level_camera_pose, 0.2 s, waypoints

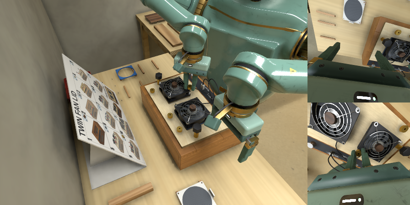R 100 496 564, 0 100 0, -92 0 40, 17. L 164 461 307, 0 100 0, -39 0 92, 107. Base. Camera 660, -5 71 70, 100 6 0
R525624391500600500408500540017 L541615327500600500461500592107 B500500500

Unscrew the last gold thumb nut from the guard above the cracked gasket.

R525624391500600500400500493000
